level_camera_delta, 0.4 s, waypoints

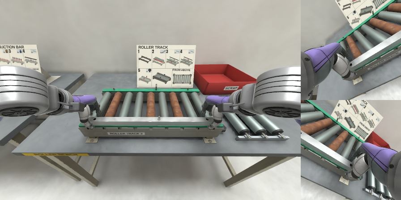R 212 294 246, 0 100 0, 0 0 100, 25, tips 15 19 124, 15 75 126, 7 43 74, -10 40 66. L -208 294 246, 0 100 0, 0 0 -100, 25, tips 15 -19 124, 15 -75 125, 6 -44 74, -10 -40 66. Base. Head 0 39. Camera 1207, 0 63 78, 100 0 0

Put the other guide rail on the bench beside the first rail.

R500502500500500500493t500505500i500494500m500500500r500500499 L500502500500500500493t500495500i500505500m500500500r500500500
